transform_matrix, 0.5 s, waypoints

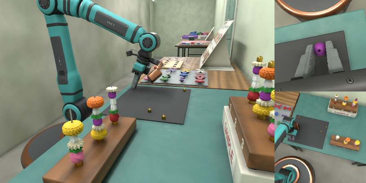R 423 -75 25, -37 5 -93, 16 99 -1, 21. Camera 583 -982 301, -15 93 -32, 99 15 -4
matrix: -0.915 0.158 -0.372 0.423 0.148 0.987 0.055 -0.075 0.376 -0.005 -0.927 0.025; gripper: 0.021

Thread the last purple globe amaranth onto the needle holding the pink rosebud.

matrix: -0.916 0.157 -0.370 0.423 0.146 0.988 0.059 -0.135 0.375 0.000 -0.927 0.095; gripper: 0.018
